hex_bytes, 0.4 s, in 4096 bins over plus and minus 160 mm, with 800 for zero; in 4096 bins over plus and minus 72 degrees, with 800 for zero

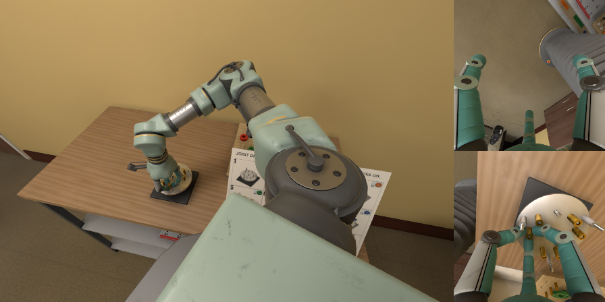R -204 597 375, 0 100 0, 37 0 93, 12, tips 0 -15 146, 12 7 147, -12 5 146. L -426 244 -158, 0 100 0, 53 0 85, 142, tips 0 82 147, 71 -41 147, -71 -41 147. Base. Head -58 48. Camera 673, 0 74 67, 100 0 0

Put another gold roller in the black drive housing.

7F8803799800800800E3280080D8008008008007F280F805800800800800800800000800800800800800800800800800800800800800800
